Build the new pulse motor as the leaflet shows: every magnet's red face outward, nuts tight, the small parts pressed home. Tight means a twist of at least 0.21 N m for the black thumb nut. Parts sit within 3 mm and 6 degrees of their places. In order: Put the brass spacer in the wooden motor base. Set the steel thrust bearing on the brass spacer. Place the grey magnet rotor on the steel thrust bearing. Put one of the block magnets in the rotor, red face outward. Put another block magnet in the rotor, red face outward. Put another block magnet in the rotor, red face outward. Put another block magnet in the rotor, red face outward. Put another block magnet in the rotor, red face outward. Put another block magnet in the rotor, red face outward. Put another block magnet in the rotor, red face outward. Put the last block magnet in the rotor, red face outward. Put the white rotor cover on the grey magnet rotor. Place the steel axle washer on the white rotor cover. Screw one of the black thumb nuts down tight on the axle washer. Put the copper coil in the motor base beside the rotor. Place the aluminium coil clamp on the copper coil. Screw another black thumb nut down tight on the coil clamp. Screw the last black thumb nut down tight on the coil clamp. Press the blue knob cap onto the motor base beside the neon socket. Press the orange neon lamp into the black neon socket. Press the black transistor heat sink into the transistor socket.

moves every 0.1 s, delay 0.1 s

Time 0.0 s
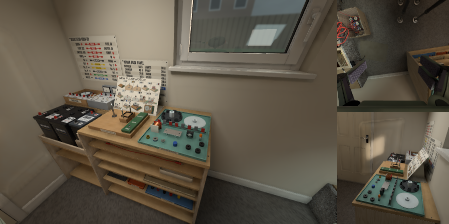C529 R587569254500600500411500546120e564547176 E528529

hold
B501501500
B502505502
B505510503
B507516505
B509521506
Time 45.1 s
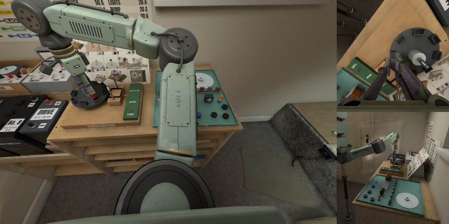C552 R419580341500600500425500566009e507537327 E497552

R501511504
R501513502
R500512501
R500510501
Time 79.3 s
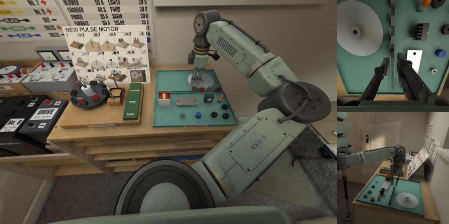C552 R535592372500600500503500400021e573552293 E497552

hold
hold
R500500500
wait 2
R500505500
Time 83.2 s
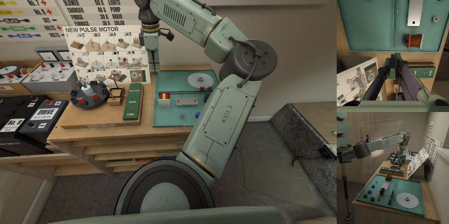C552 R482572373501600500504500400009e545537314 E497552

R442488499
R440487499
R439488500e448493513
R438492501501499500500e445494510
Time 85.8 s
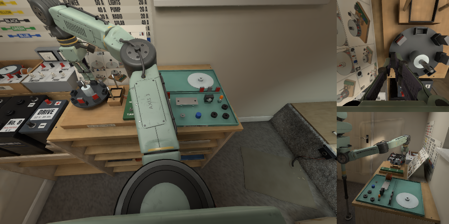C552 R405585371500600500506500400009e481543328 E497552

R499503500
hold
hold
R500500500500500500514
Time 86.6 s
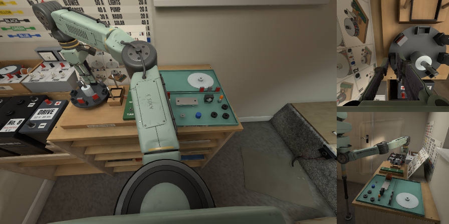C552 R404587371500600500506500400021e481544328 E497552

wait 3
R500493500
R500485500
R506474500
R517468501e509483495
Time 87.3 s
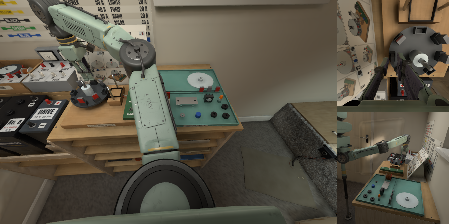C552 R404582371500600500506500400021e480543327 E497552

R536471501e532481498
R552480500e551485500
R559489500e558492500
R561495500e558496498
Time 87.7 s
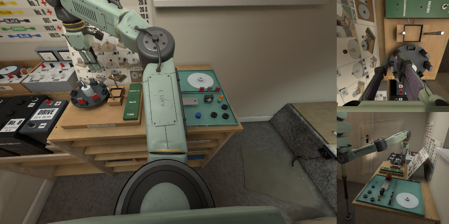C552 R422571371500600501506501400021e493536327 E497552

R561500500499501500500e557498494
R563503501e557501491
R562507502e552504490
R560511502e549507488
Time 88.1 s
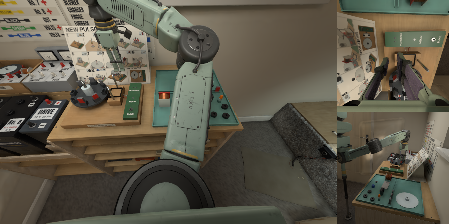C552 R449571372500600501505501400021e519535324 E497552

R560512501e548508485
R560511500e545508482
R559511500499501500500e542509481
R558512501e539510480
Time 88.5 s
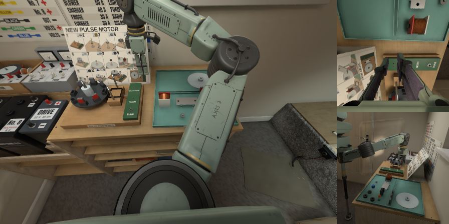C552 R475576372500600500505500400021e540538317 E497552

R559513501500501499500e537510478
R559513500e534511477
R559513498e533511475
R559512498e530511475
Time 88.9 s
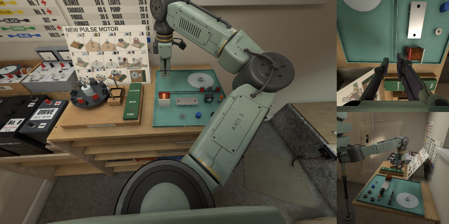C552 R501582372500600501504501400021e557543308 E497552

R558512499e526511477
R559513501499501500500e523512478
R558513501e520511479
R555513501e517510480
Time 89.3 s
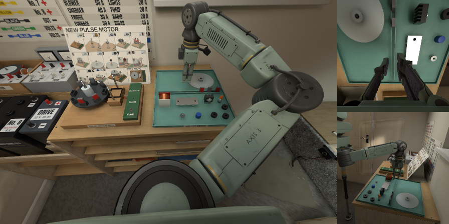C552 R526587372499600500503500400021e569548297 E497552

R544510501e512507485
R533507502
R520505502
R512504501500501499500
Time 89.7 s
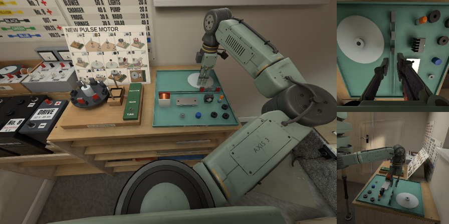C552 R544591373499600500503500400021e575552291 E497552

R507503499
R505502499
hold
hold
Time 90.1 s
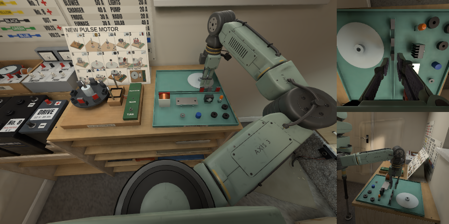C552 R547592372500600500502500400021e576553290 E497552

hold
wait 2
R500506499
R499512499
R499518500
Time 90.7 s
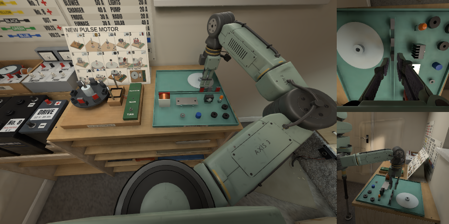C552 R547594372500600500502500400021e576553290 E497552

R500521501e503508498
R500519500
R501512499
R501506499
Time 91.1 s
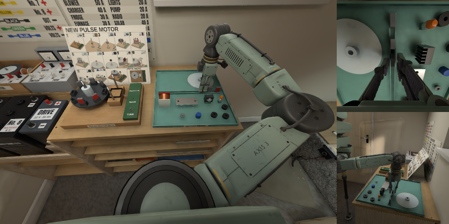C552 R547602372500600500502500400021e577557289 E497552

hold
hold
R500500500501500500479
hold
R500500500500500500500
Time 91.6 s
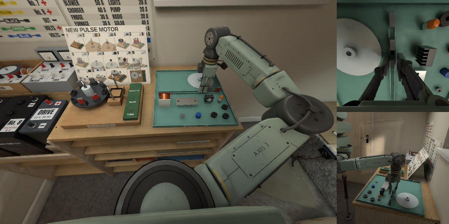C552 R547603372500600500502500400021e578558288 E497552

hold
hold
hold
hold
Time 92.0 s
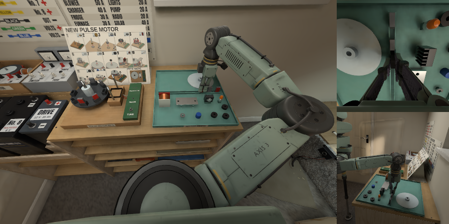C552 R547603372500600500502500400009e578558289 E497552

hold
hold
hold
R500493500
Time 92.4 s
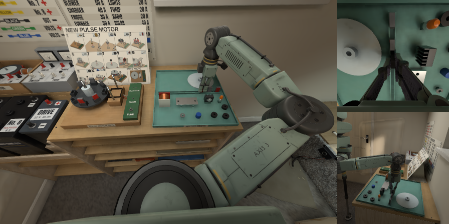C552 R547603372500600500502500400009e578558289 E497552

R499483501
R496469500
R491460497500501500500e492477504
R475460493500503500500e491475503
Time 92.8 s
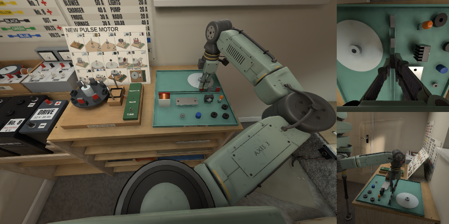C552 R546596372500600500502500400009e577555289 E497552

R459468489500506500500e489479507
R448478488499507500500e487483510
R443484489499508500500e485484513
R437488489500509500500e482485517
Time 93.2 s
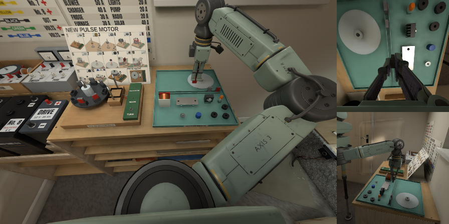C552 R531582368500600500495500400009e572545292 E497552

R434490488500509501500e479486519
R437490488500508501500e477485519
R441488488500508501500e475484518
R440486488500508501500e471482519
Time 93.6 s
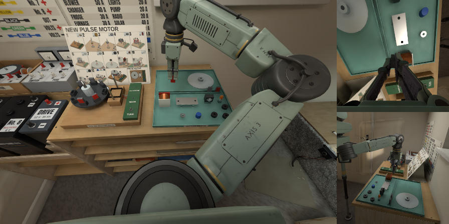C552 R503577363501600500482501402009e563538299 E497552

R441486489500508501500e468482519
R441486488500508501500e466493524
R441487487500508501500e464498525
R438488487500509500500
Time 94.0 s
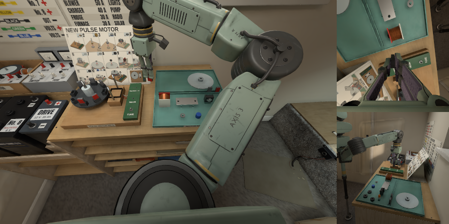C552 R477571358500600500470500405009e549532308 E497552

R438489487500509500500e455497524
R436489486500508501500e452499523
R437491487500508501500e450494516
R439495488500508500500e449500516
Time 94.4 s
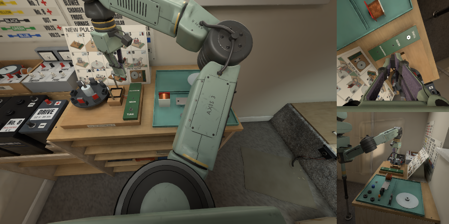C552 R450565352501600500458500409009e529530318 E497552

R440501488500508501500e449506515
R439510489500509501500
R440516489501509501500
R442520488501508501500e452505503
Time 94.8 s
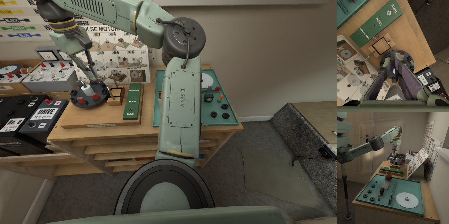C552 R423566346501600499446500416009e506531324 E497552

R446523489501507501500e455506501
R457521491501506501500e464507500
R470518494501505501500e476507500
R482515496500503501500e486506500
